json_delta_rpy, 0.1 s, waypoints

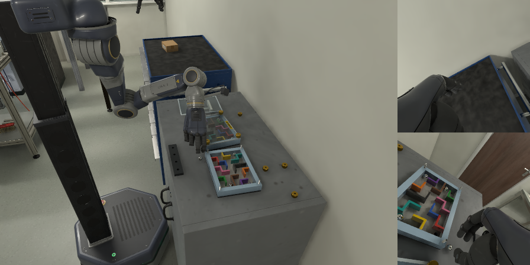R 330 -362 64, 0 0 -100, -42 -91 0, 19, tips 15 31 123, 23 64 125, 6 65 124, -10 40 66, -21 39 59. L 398 311 383, 0 0 -100, -100 0 0, 96, tips 15 12 123, 21 -106 124, 4 -106 125, -13 -107 122, -28 -104 102. Base. Camera 17 -979 643, 36 72 -60, 90 -44 0

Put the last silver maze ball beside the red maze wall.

{"right": {"position": {"x": 0.1, "y": 0.4, "z": -4.8}, "rotation": {"roll": -0.1, "pitch": 0.1, "yaw": 0.0}, "grip": 0.13, "thumb": {"thumb_x": 0.0, "thumb_y": 5.7, "thumb_z": -1.2}, "index": {"index_x": -0.5, "index_y": -4.0, "index_z": -1.5}, "middle": {"middle_x": 0.0, "middle_y": -3.1, "middle_z": -1.5}, "ring": {"ring_x": 0.0, "ring_y": 0.0, "ring_z": -1.4}, "little": {"little_x": -0.3, "little_y": -0.1, "little_z": -0.9}}, "left": {"position": {"x": 0.0, "y": 0.2, "z": 0.0}}, "base": {"forward": 0.4, "left": 0.1, "turn_left": 0.0}}
